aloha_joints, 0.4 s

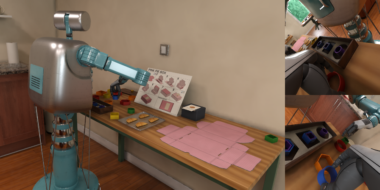R joints 72 37 -82 107 88 -58 -37, 397 -51 80, 0 -1 -100, -16 99 -1, 23, tips 15 20 124, 14 72 125, 7 44 63. L joints 32 55 -34 112 94 -86 -72, 353 233 71, 0 0 -100, 35 94 0, 37, tips 15 -11 124, 15 -83 125, 6 -44 74. Torso joints 287. Base. Camera -640 -1313 562, 70 66 -28, 70 -72 4
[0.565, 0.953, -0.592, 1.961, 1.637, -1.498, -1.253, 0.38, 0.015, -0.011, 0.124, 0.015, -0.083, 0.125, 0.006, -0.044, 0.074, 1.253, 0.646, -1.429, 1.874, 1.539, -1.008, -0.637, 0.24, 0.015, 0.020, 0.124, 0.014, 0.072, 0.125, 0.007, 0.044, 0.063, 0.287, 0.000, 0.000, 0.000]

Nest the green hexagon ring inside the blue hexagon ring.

[0.611, 0.945, -0.604, 1.740, 1.668, -1.595, -1.517, 0.39, 0.015, -0.012, 0.124, 0.015, -0.083, 0.125, 0.006, -0.044, 0.073, 1.228, 0.444, -1.494, 1.975, 1.291, -0.991, -0.286, 0.09, 0.016, 0.034, 0.121, 0.016, 0.058, 0.122, 0.007, 0.044, 0.063, 0.288, 0.000, 0.000, 0.000]
